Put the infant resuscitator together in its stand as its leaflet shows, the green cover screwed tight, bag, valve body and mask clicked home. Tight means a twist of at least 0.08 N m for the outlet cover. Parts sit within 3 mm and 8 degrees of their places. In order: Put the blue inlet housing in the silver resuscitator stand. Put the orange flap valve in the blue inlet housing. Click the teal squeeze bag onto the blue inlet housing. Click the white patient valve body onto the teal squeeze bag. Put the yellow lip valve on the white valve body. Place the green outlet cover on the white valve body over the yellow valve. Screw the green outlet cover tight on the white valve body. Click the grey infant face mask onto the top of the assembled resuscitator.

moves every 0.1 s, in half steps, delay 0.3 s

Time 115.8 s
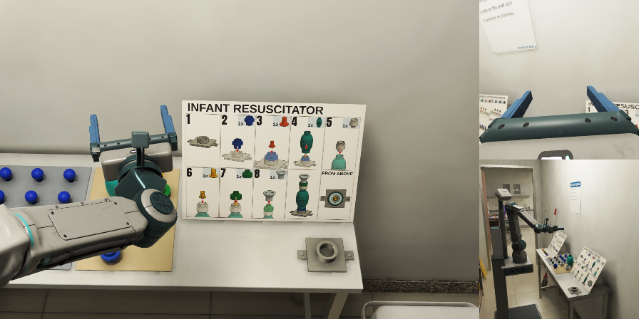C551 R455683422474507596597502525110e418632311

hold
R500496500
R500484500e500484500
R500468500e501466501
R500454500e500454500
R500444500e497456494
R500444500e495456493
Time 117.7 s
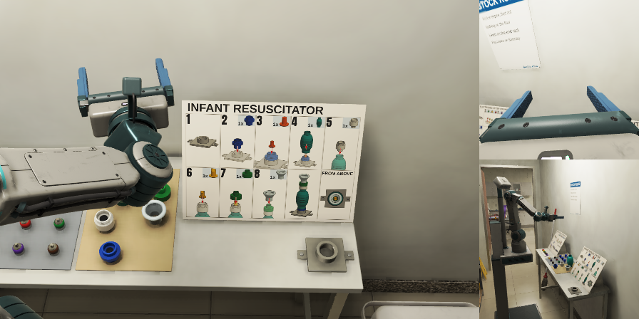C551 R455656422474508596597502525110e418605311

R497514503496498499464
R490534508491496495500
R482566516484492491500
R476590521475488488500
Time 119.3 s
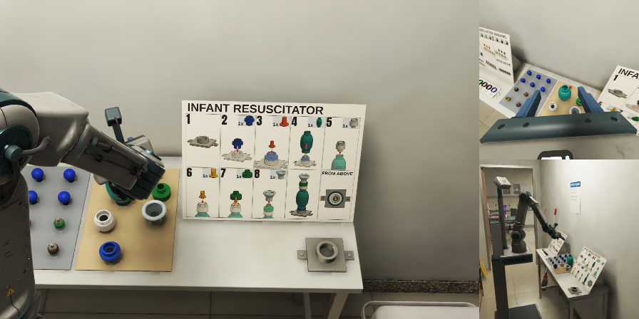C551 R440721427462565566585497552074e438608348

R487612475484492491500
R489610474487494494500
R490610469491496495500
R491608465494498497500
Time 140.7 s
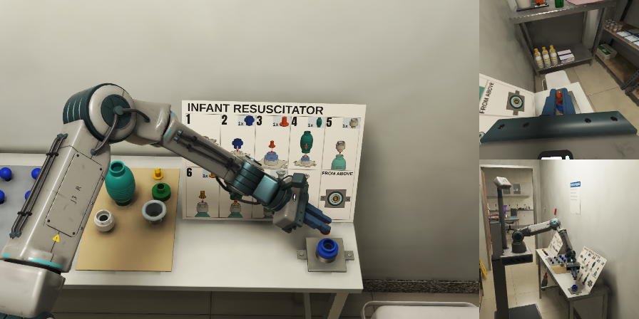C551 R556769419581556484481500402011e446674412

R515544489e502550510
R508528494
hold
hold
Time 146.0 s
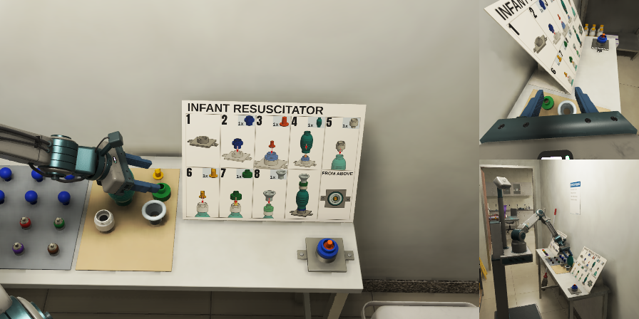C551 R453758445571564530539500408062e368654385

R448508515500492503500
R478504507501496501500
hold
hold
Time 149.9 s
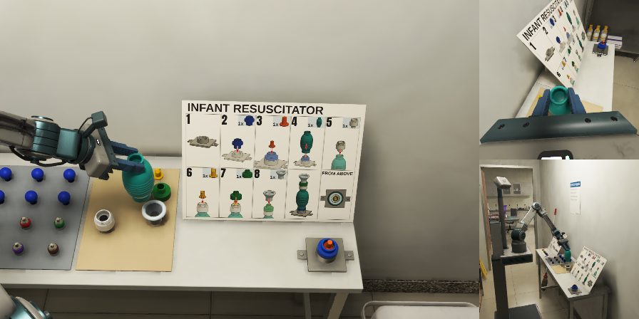C551 R452743442569565531541500409034e376638377

R609498475500516500500e534514539
R614502476500518500500e542518546
R614504476500518500500e549520550
R612504478500518500500e559518551
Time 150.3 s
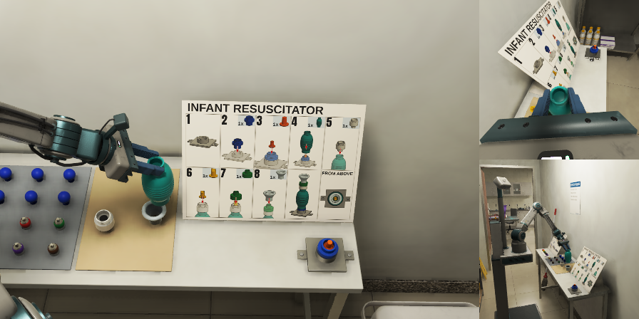C551 R468741438571565525533501405034e382638382

R614506476500520500500e567516548
R614506476500520500500e576516544
R614504476499518499500
R614502476499518499500
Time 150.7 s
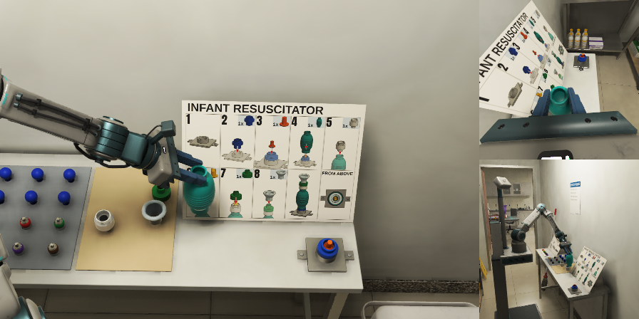C551 R491743433574566515520500402034e394641392

R614504476500518500500
R614504476501518501500
R614504476500518500500
R614504476501518499500
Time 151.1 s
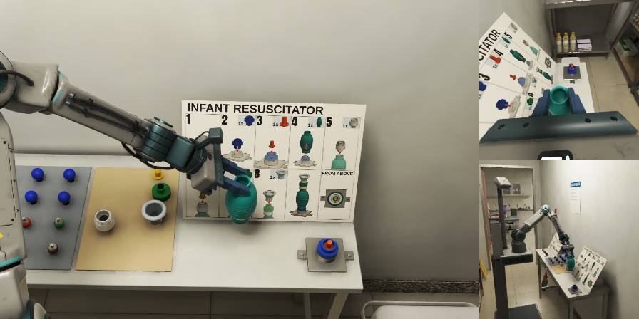C551 R515744428575566505506500400034e412643399

R612506475501518499500
R611510473500516500500
R606512472500516500500
R601514472500516500500
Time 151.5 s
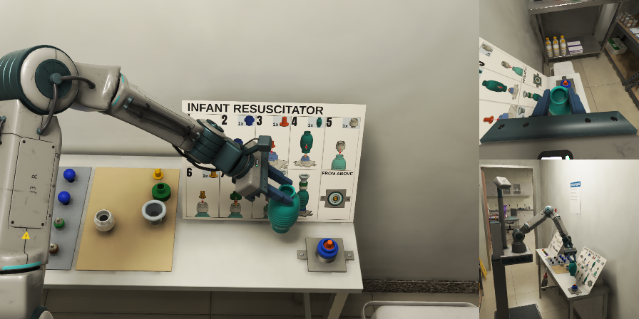C551 R538745423575566495493500400034e434645401

R575512479500512500500
R550508486500508500500
R522504493
hold
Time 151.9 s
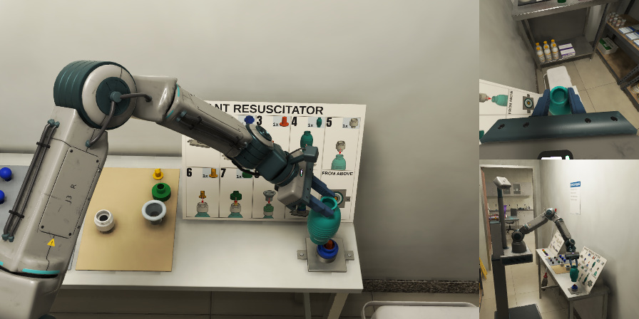C551 R558748418574566486482500402034e454650399

hold
hold
hold
hold
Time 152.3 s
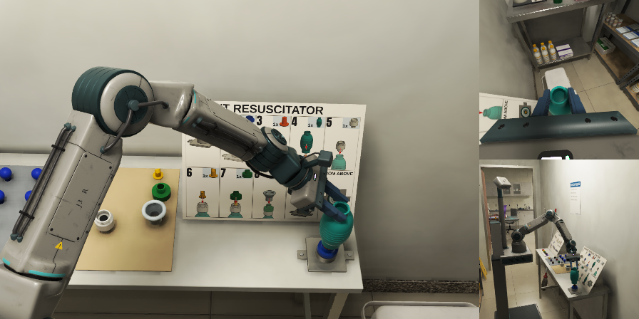C551 R561749417574566486481500402034e456651399

hold
R499504504
R499510507
R497516506
R499520501
R500520500
R500522500
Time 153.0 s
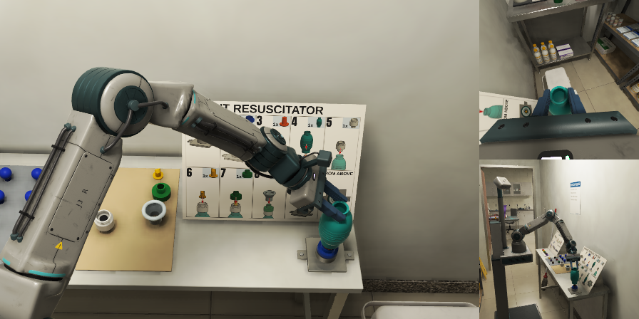C551 R560751418574566486481500402034e456653400

R501520501
R500518500
R500518500
R500516500
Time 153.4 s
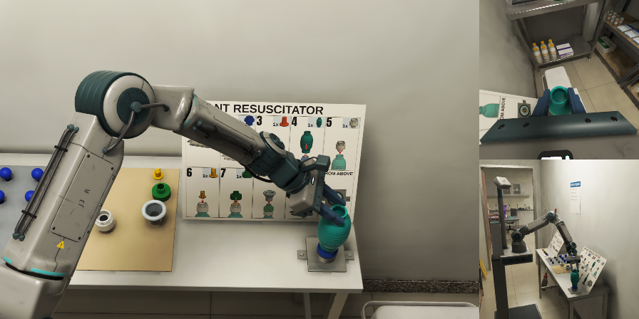C551 R560755418574566486481500402034e456656402

R500502500
R500492500
R500490500
hold
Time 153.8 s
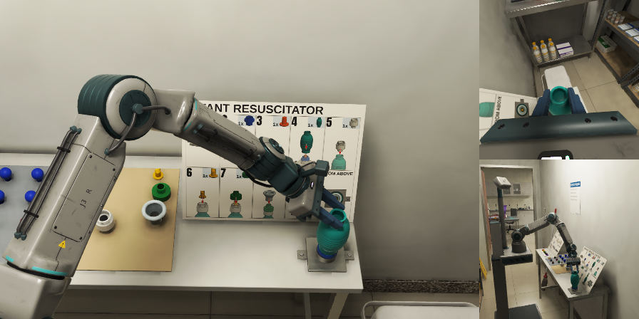C551 R560758418574566485481500402034e456658403

hold
hold
R500504500
R500508500
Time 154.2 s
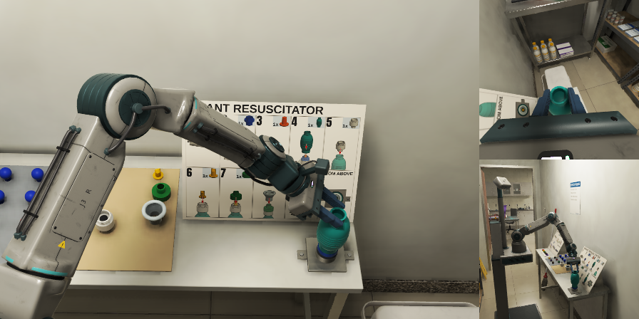C551 R560757418574566486481500402034e457657402

R500508500
hold
hold
R500502500500500500537
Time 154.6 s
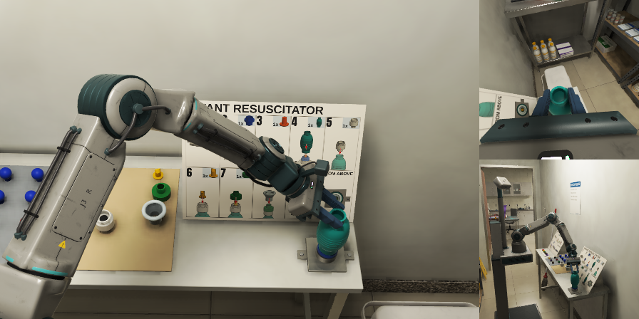C551 R560758418574566485481500402034e457658402

hold
hold
hold
R493494502
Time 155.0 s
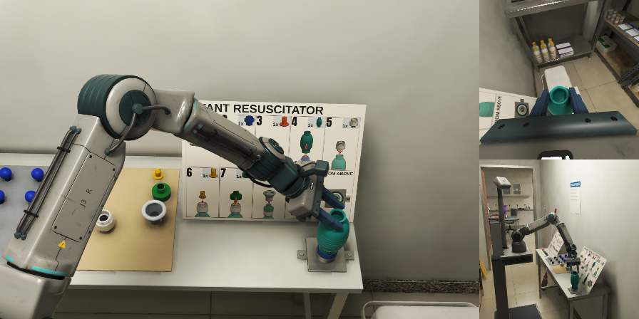C551 R560758418574566485481500402070e456658403

R480484504
R454480507500498500500
R424486509500492500500
R400500512500488503500
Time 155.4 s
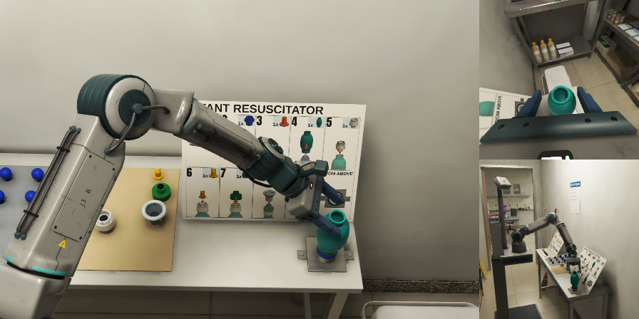C551 R559757419574566486481500402071e455657403

R389512512500484503500e388498522
R387522511500482503500e377516526
R384526511499482501500e368528523
R384526511499482501500e369532513
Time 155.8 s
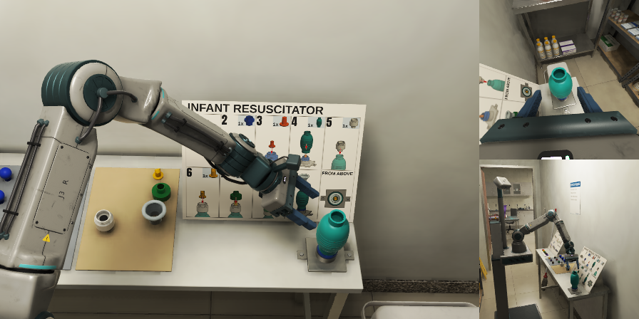C551 R541756421574567492489500401071e438653405

R384526511499482504500e371538505
R384526511499482504500
R384524511500482503500
R383526510500482503500
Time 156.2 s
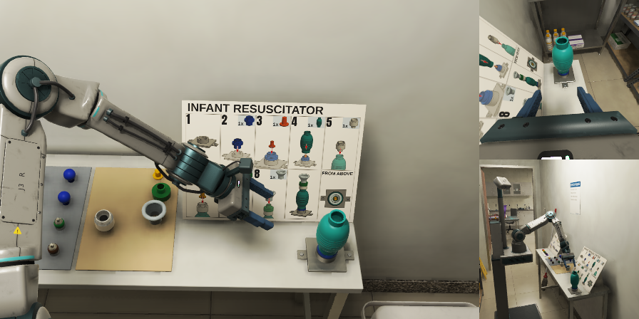C551 R517761423573568501502499400071e410660409

R384526511500482503500
R384526511497482503500
R386526510497482503500
R384526508499482504500
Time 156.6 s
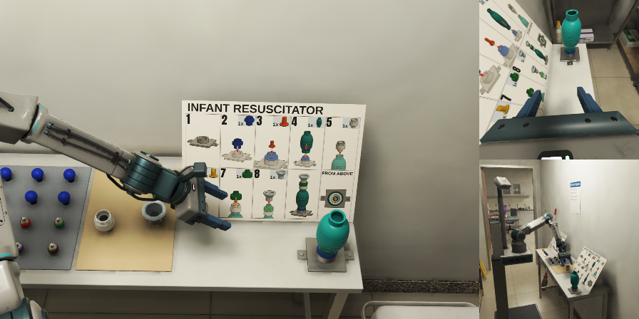C551 R494766425572569511515500401071e386667404

R383526510500482503500
R383524510500482503500
R383524510500482503500
R384524508499482504500
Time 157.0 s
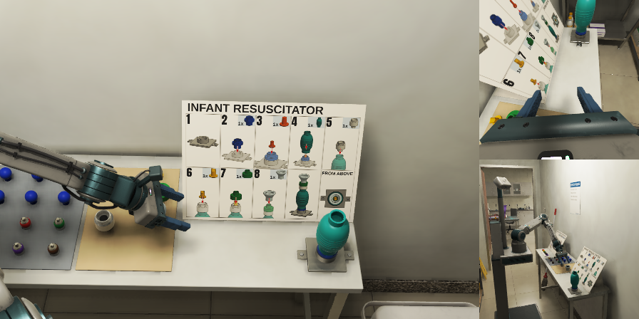C551 R470771427568570519527499404071e367670393

R384524511499482504500
R384524511500482503500
R389524510500482503500
R404520508499484501500
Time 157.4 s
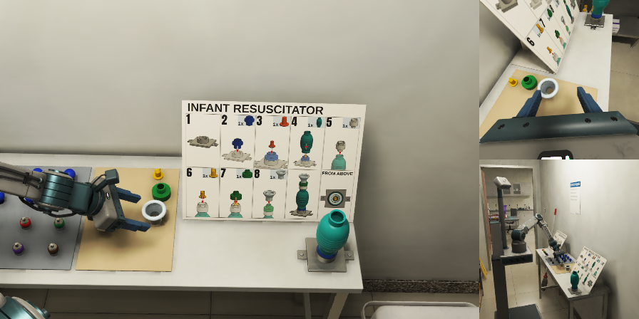C551 R447775429564572527539500408071e355670381

R430514506499490501500
R462508503499494501500
R485504502
hold
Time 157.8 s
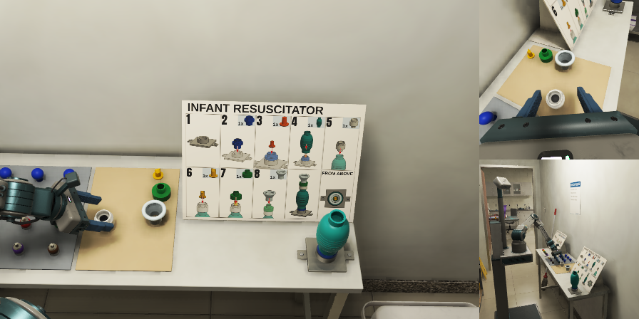C551 R427779430560573533549500413071e348669372

hold
hold
hold
hold
hold
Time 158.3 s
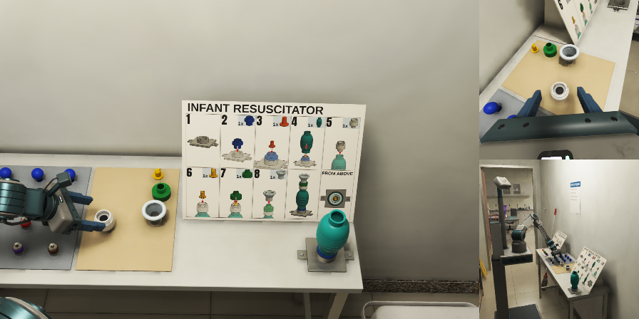C551 R425780430559573534550500413071e348669371

R504512501
R509524505
R515538511
R516544512
R515542511
R512532508
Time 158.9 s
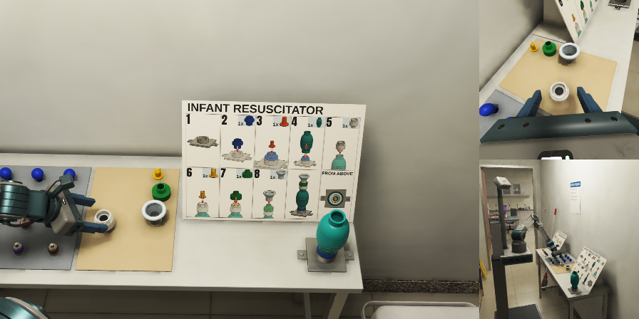C551 R427784431559573534550500413071e348674373

R507518504
hold
hold
R500498500
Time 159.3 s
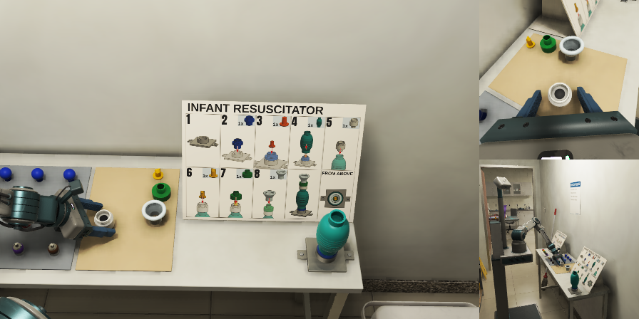C551 R430791433559573534550500413071e347682376

hold
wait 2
R500500500500500500460
R500500500500500500460
R500500500500500500460
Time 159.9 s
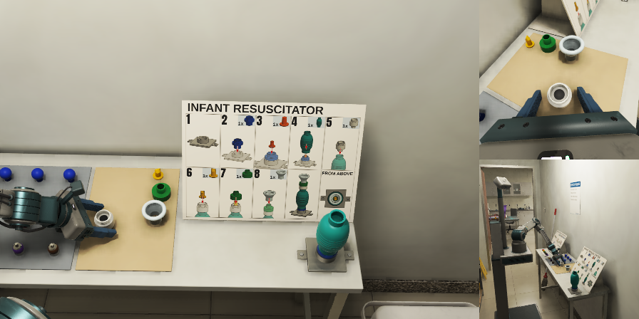C551 R430791433559573534550500413071e347682376

R500500500500500500490
R503492500500500500490
R506478500500502500490
R525460496501504501500
